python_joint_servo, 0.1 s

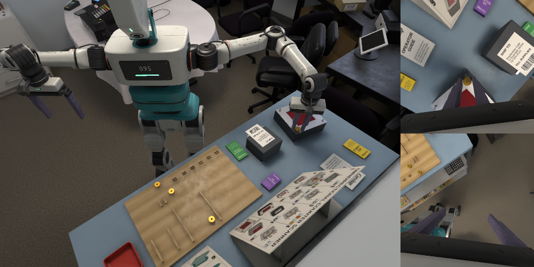R joints 124 68 -89 119 -62 112 -124, 329 -304 306, 0 0 -100, -1 -100 0, 128. L joints 88 117 -93 96 -90 85 152, 196 652 92, 0 0 -100, -12 -99 0, 29. Torso joints 397. Base. Camera 905 325 930, -62 -11 -78, -8 99 -7
right.servo_j([2.163, 1.192, -1.555, 2.074, -1.086, 1.948, -2.156])
right.gripper.move(0.128)
left.servo_j([1.529, 2.049, -1.618, 1.680, -1.562, 1.487, 2.650])
left.gripper.move(0.029)
torso.move(0.397)
base.move(0.000, 0.000, 0.000)

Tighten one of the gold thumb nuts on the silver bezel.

left.servo_j([1.529, 2.050, -1.618, 1.680, -1.562, 1.487, 2.649])
left.gripper.move(0.014)
